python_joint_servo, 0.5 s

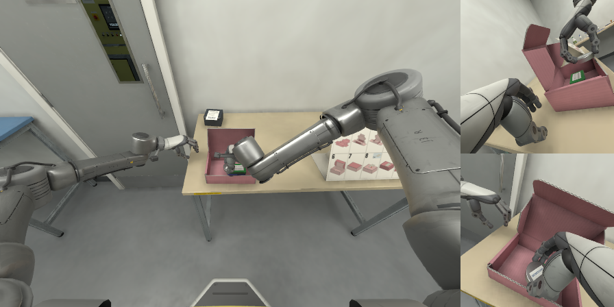R joints 91 40 -113 122 28 -60 133, 579 12 115, 0 23 -97, 100 0 0, 44, tips 14 20 134, 26 78 135, 7 83 135, -11 76 132. L joints 51 58 -76 76 -16 28 86, 696 201 74, 15 -41 -90, -50 75 -43, 39, tips 14 -24 134, 24 -79 135, 7 -80 135, -12 -79 132. Torso joints 815. Base. Head 0 45. Camera 138 2 636, 70 0 -71, 0 -100 0
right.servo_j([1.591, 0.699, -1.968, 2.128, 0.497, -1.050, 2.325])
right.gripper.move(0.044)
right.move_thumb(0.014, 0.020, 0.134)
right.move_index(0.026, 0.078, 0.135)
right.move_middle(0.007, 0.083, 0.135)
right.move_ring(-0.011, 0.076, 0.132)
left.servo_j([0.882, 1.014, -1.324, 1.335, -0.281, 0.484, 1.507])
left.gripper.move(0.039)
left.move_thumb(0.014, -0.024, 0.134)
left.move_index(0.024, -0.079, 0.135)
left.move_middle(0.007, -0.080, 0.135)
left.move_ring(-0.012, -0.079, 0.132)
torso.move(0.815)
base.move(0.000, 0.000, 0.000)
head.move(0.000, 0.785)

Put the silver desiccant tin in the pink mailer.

right.servo_j([1.606, 0.567, -1.933, 2.025, 0.563, -1.068, 2.330])
right.gripper.move(0.029)
right.move_thumb(0.010, 0.042, 0.129)
right.move_index(0.024, 0.069, 0.133)
right.move_middle(0.006, 0.073, 0.134)
right.move_ring(-0.011, 0.073, 0.131)
left.servo_j([0.945, 0.713, -1.298, 0.695, -0.205, 1.100, 1.202])
left.gripper.move(0.030)
left.move_thumb(0.014, -0.032, 0.133)
left.move_index(0.024, -0.074, 0.134)
left.move_middle(0.007, -0.076, 0.135)
left.move_ring(-0.012, -0.076, 0.132)
torso.move(0.817)
